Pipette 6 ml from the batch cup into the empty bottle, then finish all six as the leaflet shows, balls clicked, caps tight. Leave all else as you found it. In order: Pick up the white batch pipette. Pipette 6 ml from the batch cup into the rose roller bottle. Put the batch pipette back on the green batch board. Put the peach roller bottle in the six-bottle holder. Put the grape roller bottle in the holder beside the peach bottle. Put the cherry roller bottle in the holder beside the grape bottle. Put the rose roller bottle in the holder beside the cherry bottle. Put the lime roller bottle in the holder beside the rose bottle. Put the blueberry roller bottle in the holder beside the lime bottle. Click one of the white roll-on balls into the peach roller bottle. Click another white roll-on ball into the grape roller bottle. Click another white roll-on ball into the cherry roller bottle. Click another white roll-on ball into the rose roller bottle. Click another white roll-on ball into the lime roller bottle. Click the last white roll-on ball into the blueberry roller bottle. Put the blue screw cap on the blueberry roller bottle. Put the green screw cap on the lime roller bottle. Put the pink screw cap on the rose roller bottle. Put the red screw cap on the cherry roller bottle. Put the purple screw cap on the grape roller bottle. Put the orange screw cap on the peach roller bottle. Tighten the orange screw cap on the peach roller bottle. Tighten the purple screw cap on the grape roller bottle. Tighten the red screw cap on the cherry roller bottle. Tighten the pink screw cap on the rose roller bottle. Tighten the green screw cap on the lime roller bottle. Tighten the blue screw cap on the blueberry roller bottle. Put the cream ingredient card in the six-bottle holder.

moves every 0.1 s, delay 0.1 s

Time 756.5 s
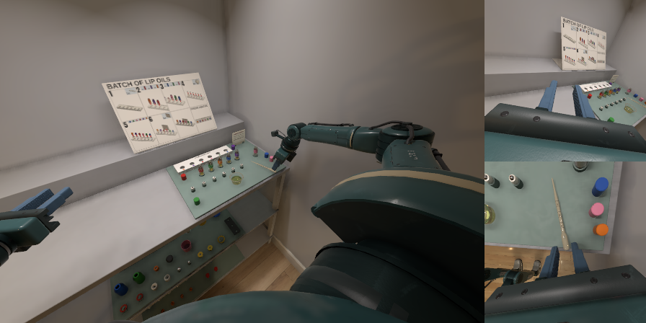C538 R542623397477596516560501580025e592548327 L397571313488514598599500513032e382515206 E463538

R496514502497500495500
R497512501499500498482
R499508500
R500503500
hold
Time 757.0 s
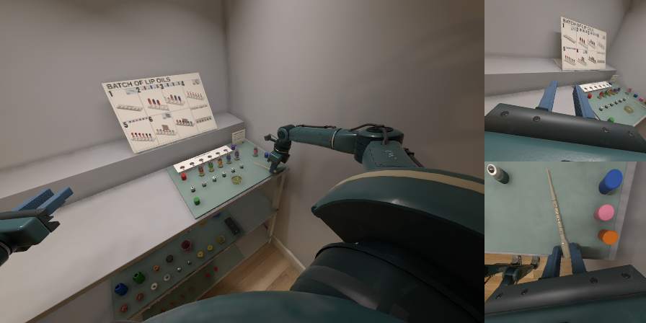C538 R540629399484598510561501579014e585551331 L397571313488514598599500513032e381515206 E463538

hold
hold
R500498500
R499486501500499500500
R497472501502498500500
R493461499507492499500
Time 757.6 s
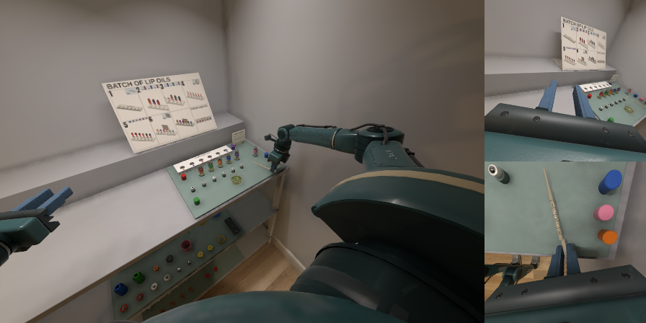C538 R540627399484598510560501580007e585551331 L397571313488514598599500513032e381515206 E463538

R488457496512484497500
R481461493517476495500
R476467491521471494500
R475471490523468494500
R475472489524467494500
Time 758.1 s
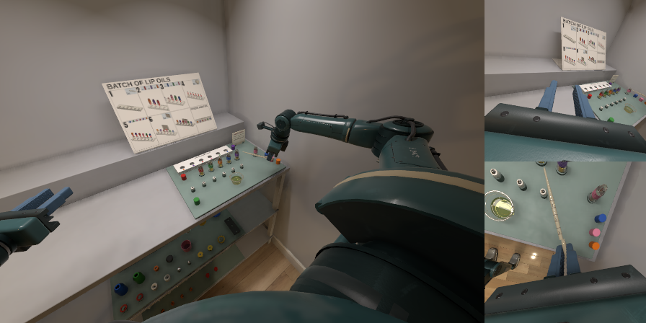C538 R532607396484594529531477592007e593545327 L397571313488514598599500513032e382515206 E463538

R475474489523468492500
R475477489523469489500
R476481490523470486500
R477484490523472482500
R477486491523475479500
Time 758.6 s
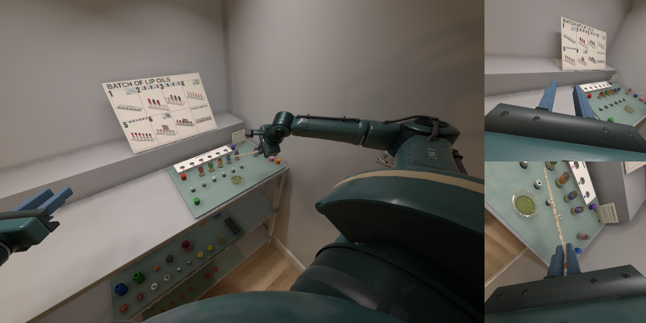C538 R519594390475580555472440575007e598543323 L397571313488514598599500513032e381515206 E463538

R478487491524477477500e490501509
R479489491525479476500e489502509
R481490492525481475500e487504510
R481494493525483474500e484506512
R481494494526484473500
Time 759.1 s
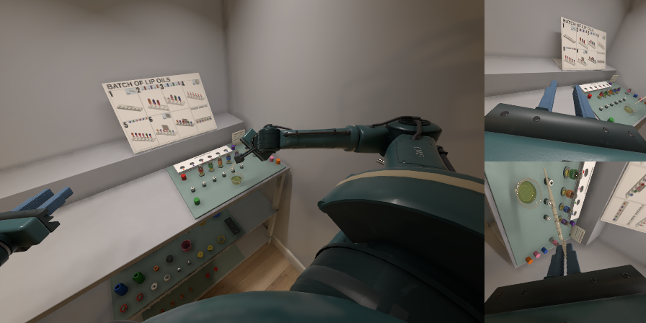C538 R508588385478561576423441525007e593544327 L397571313488514598599500513032e381515206 E463538

R481494494526485473500
R482495493526486473500
R483495493525487473500
R485496493523488475500
R491499496514493485500
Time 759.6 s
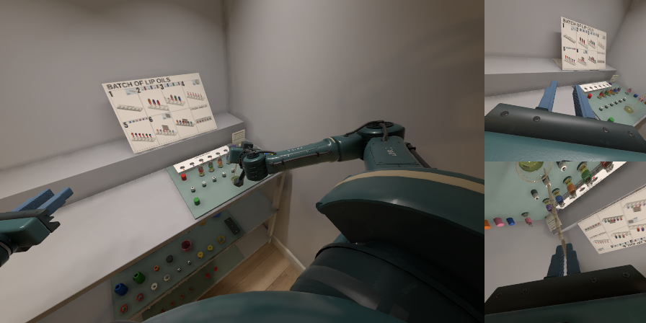C538 R498585381478531592403484482007e584549332 L397571313487514598599500513032e381515206 E463538

R497502499506497494500
hold
hold
hold
R499510500
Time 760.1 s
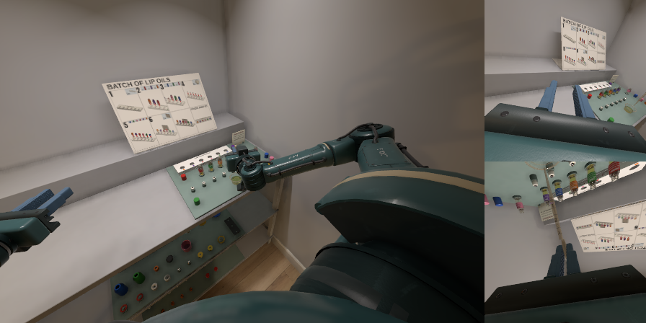C538 R496585380475522594403501474007e582550333 L397571313488514598599500513032e381515206 E463538

R499520499
R499522499
R500518499
R500514499
R500511500
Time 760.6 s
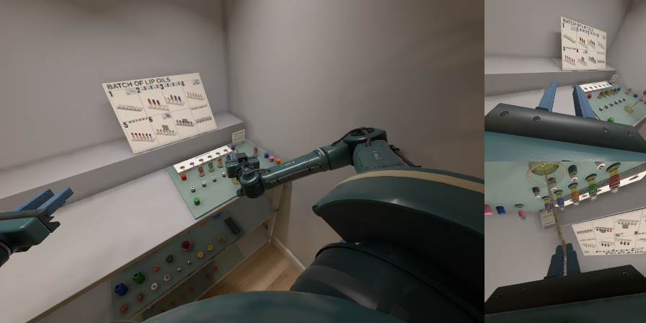C538 R496593380475522594403501475007e580554334 L397571313488514598599500513032e381515206 E463538

R500506500
R500502500499500500506
hold
hold
hold
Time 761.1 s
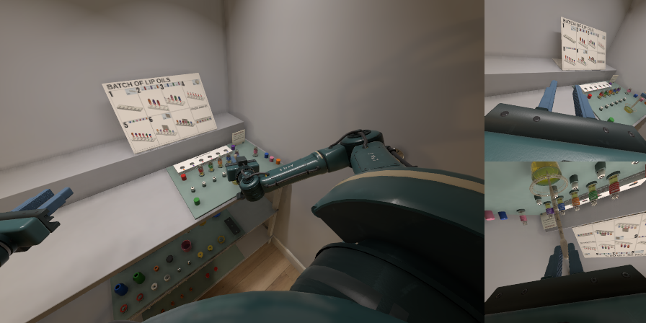C538 R496596380475523594403501474013e579555334 L397571313488514598599500513032e381515206 E463538

hold
hold
hold
hold
hold
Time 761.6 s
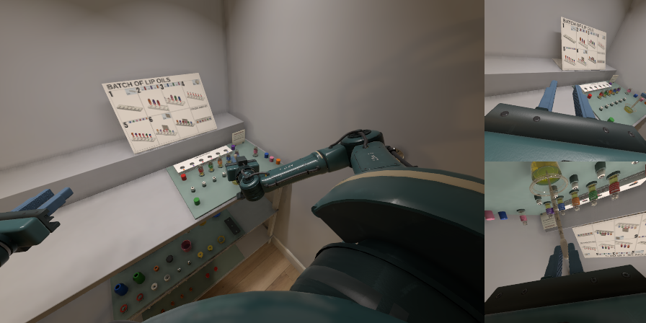C538 R496596380475523594403501474013e579555334 L397571313488514598599500513032e381515206 E463538

hold
hold
hold
hold
hold
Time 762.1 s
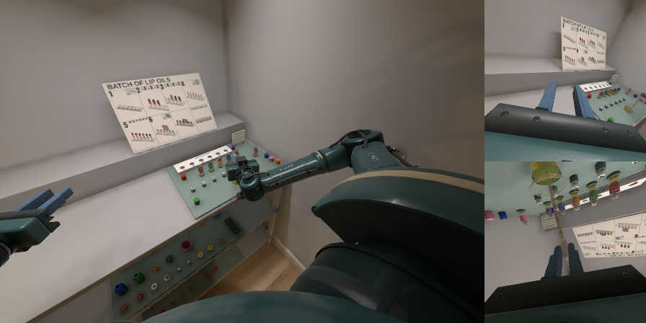C538 R496596380475523594403501475013e579555334 L397571313488514598599500513032e381515206 E463538

hold
hold
hold
hold
hold
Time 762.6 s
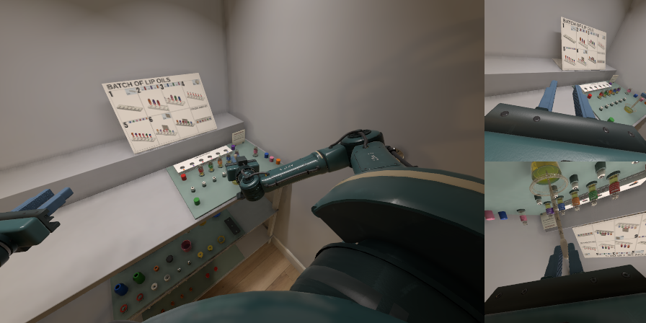C538 R496596380475523594403501475013e579555334 L397571313488514598599500513032e381515206 E463538

hold
hold
hold
hold
hold
